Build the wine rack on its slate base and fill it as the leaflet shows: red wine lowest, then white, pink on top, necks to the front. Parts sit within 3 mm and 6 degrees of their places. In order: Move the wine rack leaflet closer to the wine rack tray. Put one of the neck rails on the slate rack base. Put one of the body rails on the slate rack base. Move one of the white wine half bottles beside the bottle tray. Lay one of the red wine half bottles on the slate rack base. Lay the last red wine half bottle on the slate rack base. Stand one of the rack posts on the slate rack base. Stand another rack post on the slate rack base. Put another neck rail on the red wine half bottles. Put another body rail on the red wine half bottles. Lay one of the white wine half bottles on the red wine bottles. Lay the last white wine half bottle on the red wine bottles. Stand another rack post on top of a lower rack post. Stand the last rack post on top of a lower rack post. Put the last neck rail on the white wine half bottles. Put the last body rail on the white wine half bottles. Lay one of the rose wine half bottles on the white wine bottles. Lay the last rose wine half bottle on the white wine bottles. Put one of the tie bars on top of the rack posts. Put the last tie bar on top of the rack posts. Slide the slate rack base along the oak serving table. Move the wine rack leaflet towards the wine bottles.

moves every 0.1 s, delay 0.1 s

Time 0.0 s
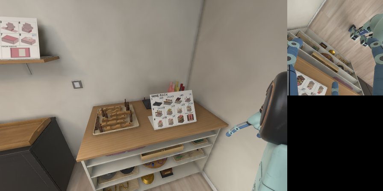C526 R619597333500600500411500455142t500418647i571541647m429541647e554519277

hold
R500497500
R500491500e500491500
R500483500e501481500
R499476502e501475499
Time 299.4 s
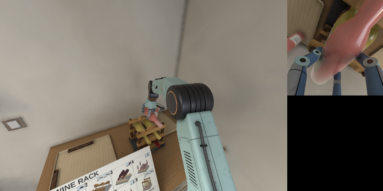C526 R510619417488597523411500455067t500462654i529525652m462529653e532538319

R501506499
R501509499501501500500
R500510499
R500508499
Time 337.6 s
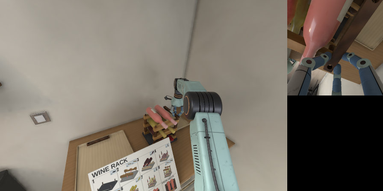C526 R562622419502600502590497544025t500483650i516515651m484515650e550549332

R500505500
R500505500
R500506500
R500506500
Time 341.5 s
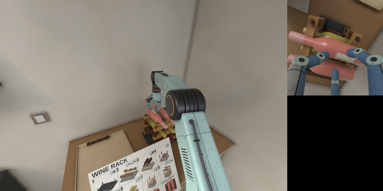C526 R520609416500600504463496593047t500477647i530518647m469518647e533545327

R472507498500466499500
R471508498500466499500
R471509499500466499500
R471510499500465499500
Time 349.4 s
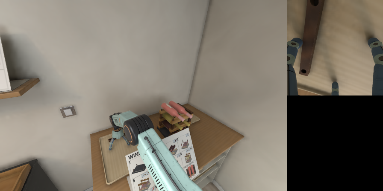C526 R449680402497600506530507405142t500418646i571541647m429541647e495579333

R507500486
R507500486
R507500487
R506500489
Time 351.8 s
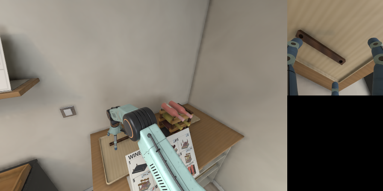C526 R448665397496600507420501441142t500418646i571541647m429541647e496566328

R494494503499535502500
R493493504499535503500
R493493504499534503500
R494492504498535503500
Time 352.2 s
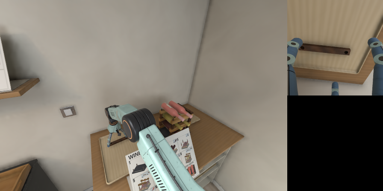C526 R445661399496600508400496496142t500418646i571541647m429541647e495568328

R493492504499535503500
R493493504499534503500
R493493504499534503500
R494494504498533502500
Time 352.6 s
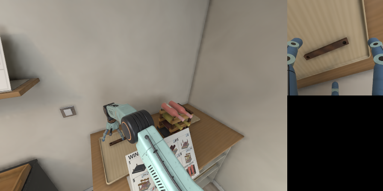C526 R442659400496600508409493540142t500418646i571541647m429541647e494570329

R494494504499531502500
R494496504499527502500
R493498504499522502500
R494505503500516502500
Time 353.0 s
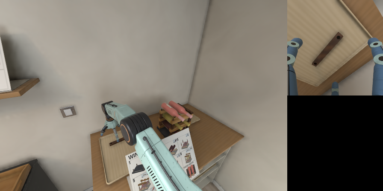C526 R440656402496600508436492577142t500418646i571541647m429541647e493573329

R496512502500510501500
R498513501500505501500
R500510501
R500506500500500500500
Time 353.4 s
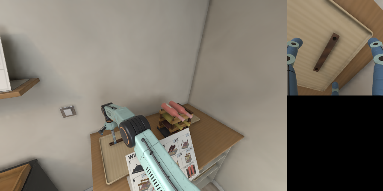C526 R438660403496600508451491587142t500418646i571541647m429541647e491577330

R500502500
R500500500
hold
R500501500t500506500i494497500m505497500
R500504500t500513500i489494500m511494500
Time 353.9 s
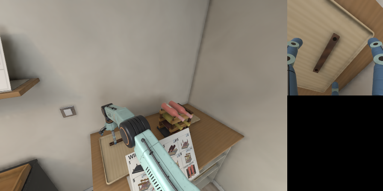C526 R438661403496600508451491587142t500418646i571541647m429541647e491578331

R500509500t500512500m510494500
R500518500t500510500i492495499m509495499
R501526500t500506500i491495499m509495499
R501528500t500505500i491494500m510494500
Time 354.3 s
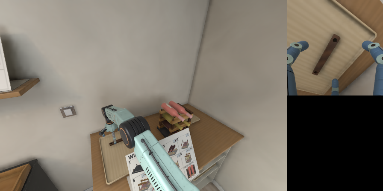C526 R438665403496600508451491587122t500431647i560535647m440535647e491580331

R500526500t500504500i490494500m511494500
R500521500t500506500i490494500m511493500
R500516500t500507500i490494500m510494500
R500512500t500508500i490494500m510494500
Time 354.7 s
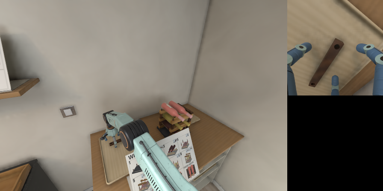C526 R438676403496600508451491587103t500437647i550529647m451529647e490585332

R500507500t500508500i490494500m511494500
R500503500t500509500i490494500m510494500
Rt500509500i490494500m510494500
Rt500510500i490495500m504498500
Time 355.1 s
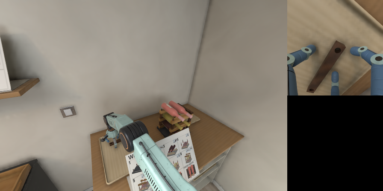C526 R438680403496600508451491587075t500448647i537521647m464521647e490587333

Rt500512500i495497500m504498500
Rt500512500i496498500m504498500
Rt500505500i499499500m501499500
Rt500508498i487492496m513492496
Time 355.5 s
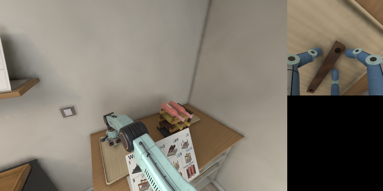C526 R438680403496600508451491587056t500461647i529517647m470517647e490587333

Rt500511500i491495500m509495500
Rt500512503i492495502m508495502
Rt500511503i492495501m508495501
Rt500515500i491495500m509495501
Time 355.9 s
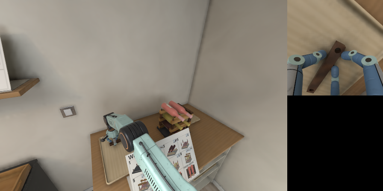C526 R438680403496600508451491587036t500470646i520512646m479512645e490587333

Rt500519497i489494498m511494499
Rt500520496i490493499m509494500
Rt500523493i491490498m509490498
Rt500522492i492485497m509486497
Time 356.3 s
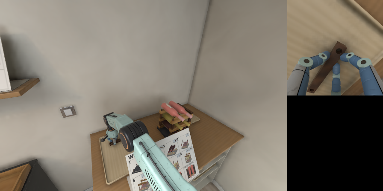C526 R438680403496600508451491587023t500479650i514513648m485512649e490587333

Rm508485495
Ri493484495m508485495
Ri494485495
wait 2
R500495500
R500488500
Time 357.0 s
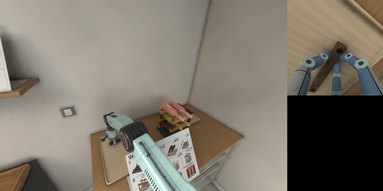C526 R438680403496600508451491587022t500481651i513513651m487513651e490587333

R503478501500499500500
R510472501500498500500
R524467503500495500500
R539465504499490499500
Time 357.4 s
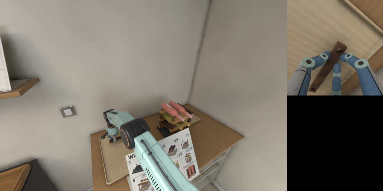C526 R439673403496600508450491586022t500481651i513513650m487513651e492581332

R549466504499483499500
R552469505499477499500
R553471506499474498500
R554473506499473498500
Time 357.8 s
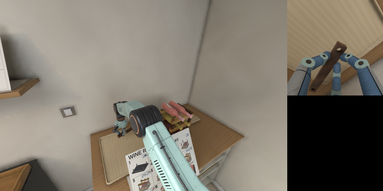C526 R457658405495600507434491575022t500481651i513513650m487513651e503564331

R556473506499473499500
R555473506499473499500
R556472506499473499500
R555473505499473499500
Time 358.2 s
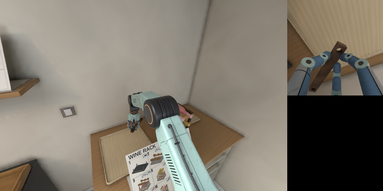C526 R483645408494600503408493538022t500481651i513513650m487513651e516553329

R554474506500473499500
R554473508500473500500
R556472507500472500500
R556472506500472500500
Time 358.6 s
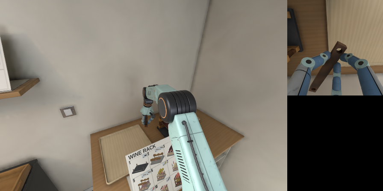C526 R507633410493600500400493499021t500481651i513513650m487513651e528547328

R555473506500473500500
R553474506500477500500
R551477505500483500500
R548480505499489500500
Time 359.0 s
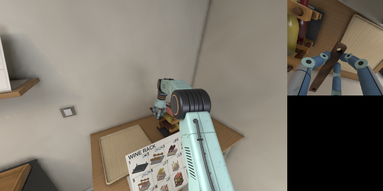C526 R531621413492600498408492461021t500481651i513513650m487513651e539546328

R541487504
R534494504500501500500
R524503503
R513512502500502499500
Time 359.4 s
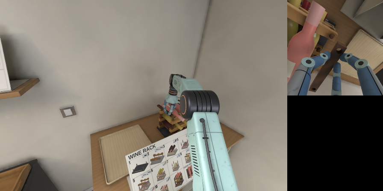C526 R549615415492600496412491453021t500481651i513513650m487513651e547548330

R506514501
R502510501
R500505500
hold
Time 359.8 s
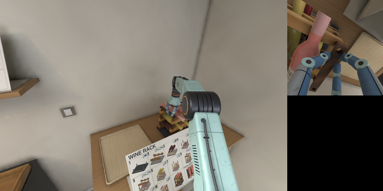C526 R553619415493600496411492455021t500481651i513513650m487513651e549549331

hold
hold
hold
R500501500
R500503501501501500500
